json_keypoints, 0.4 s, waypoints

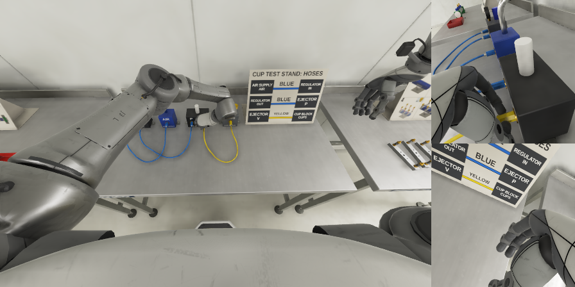R 479 -520 1165, -50 13 -86, 83 -21 -52, 43, tips 14 21 134, 25 80 135, 7 80 135, -11 81 131. L 691 51 880, 35 4 -94, 9 -100 0, 3, tips 18 -37 121, 19 -64 123, 7 -48 68, -11 -46 60. Base. Camera 128 -5 1509, 57 -1 -82, -2 -100 0
{"right": {"points": [539.0, -535.8, 1268.2, 453.0, -513.7, 1181.6, 505.1, -526.7, 1149.3], "thumb": [13.8, 21.2, 134.0], "index": [25.3, 79.8, 135.3], "middle": [6.7, 80.2, 134.9], "ring": [-11.2, 80.6, 131.0]}, "left": {"points": [648.8, 46.7, 992.4, 692.0, 39.8, 880.1, 689.9, 62.5, 880.2], "thumb": [17.6, -37.4, 121.1], "index": [19.1, -64.4, 122.7], "middle": [7.2, -48.3, 67.6], "ring": [-10.7, -46.2, 59.8]}, "base": [0.0, 0.0, 0.000]}

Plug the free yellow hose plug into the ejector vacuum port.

{"right": {"points": [538.9, -535.7, 1268.3, 453.0, -513.6, 1181.6, 505.1, -526.5, 1149.3], "thumb": [13.4, 20.9, 133.9], "index": [25.3, 79.3, 135.4], "middle": [6.8, 79.5, 135.0], "ring": [-11.1, 80.0, 131.3]}, "left": {"points": [648.3, 46.3, 992.3, 692.2, 33.2, 880.0, 688.8, 68.4, 880.1], "thumb": [16.4, -28.3, 122.0], "index": [18.0, -73.4, 123.3], "middle": [7.2, -46.6, 75.1], "ring": [-10.7, -45.4, 65.9]}, "base": [0.2, -0.1, 0.000]}
